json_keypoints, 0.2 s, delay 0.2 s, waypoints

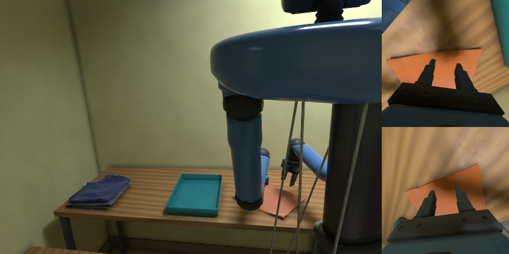R 529 -200 89, 18 8 -98, -91 -36 -20, 48. L 461 14 88, 19 5 -98, 91 37 20, 48. Base. Camera -578 458 746, 96 -12 -25, -14 -99 -7
{"right": {"points": [507.5, -210.1, 206.9, 559.8, -187.9, 95.9, 498.0, -211.9, 82.6]}, "left": {"points": [437.5, 8.6, 205.4, 491.5, 27.0, 94.5, 429.5, 1.9, 81.1]}, "base": [0.0, 0.0, 0.000]}

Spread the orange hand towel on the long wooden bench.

{"right": {"points": [474.6, -236.0, 192.5, 520.7, -209.4, 79.8, 462.1, -241.2, 68.6]}, "left": {"points": [380.5, -48.4, 192.3, 428.4, -25.2, 79.5, 369.4, -57.4, 68.4]}, "base": [0.5, -0.5, 0.001]}
